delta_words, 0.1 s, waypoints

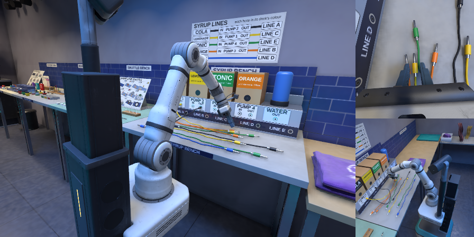R 331 294 971, 46 87 -19, -37 0 -93, 23. Base. Camera 348, 1 27 96, 100 -4 0

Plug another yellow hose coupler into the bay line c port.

R right 15 down 3 near 5 tipnear 6 tipleft 2 close 10 B500500500
